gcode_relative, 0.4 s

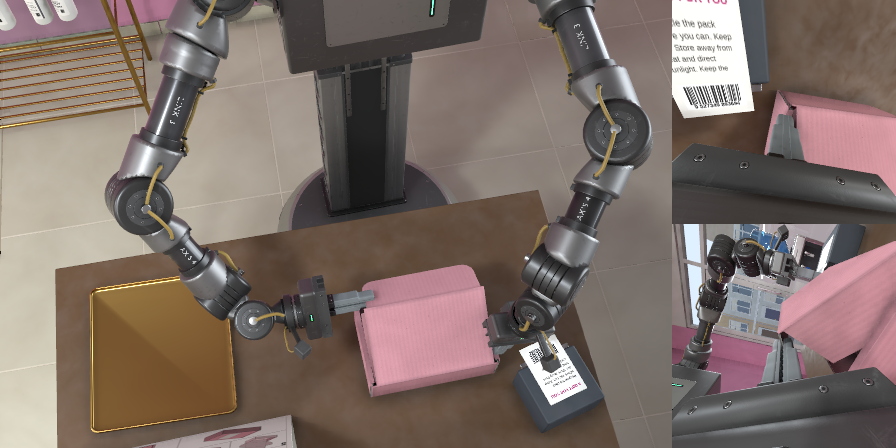R 495 -114 961, 1 100 0, 47 0 -89, 2. L 612 109 890, 0 -23 -97, -1 -97 23, 0. Base. Camera 1062 -228 2391, -45 5 -89, 19 98 -4

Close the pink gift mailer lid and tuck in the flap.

T1 G91 G1 X1.3 Y-0.1 Z-12.5 A-0.1 B-15.6 C0.2 S0.0
T2 G91 G1 X0.0 Y0.0 Z0.0 A0.0 B0.0 C0.0 S0.3
